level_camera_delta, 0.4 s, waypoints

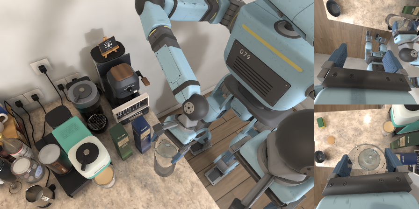R 40 640 250, -46 79 -40, -66 0 75, 86. L 184 395 95, 0 100 0, -52 0 86, 94. Camera 1076, 2 84 55, 100 -2 0

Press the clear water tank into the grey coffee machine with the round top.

R501492501500500500485 L501494502500500500500
